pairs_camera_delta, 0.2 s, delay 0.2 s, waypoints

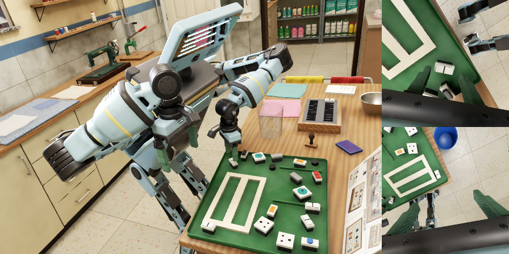R -27 73 755, 16 86 48, -59 47 -66, 110. L 169 113 1179, 15 87 48, -31 -42 86, 58. Base. Camera 757, -16 -86 -48

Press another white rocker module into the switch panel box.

R: position x=-1 y=+1 z=-1 rotation rx=+0.0 ry=+0.0 rz=-0.1 | L: position x=+2 y=+13 z=+7 rotation rx=+0.0 ry=+0.2 rz=+0.0 | base forward=-1 left=+0 turn_left=+0.0
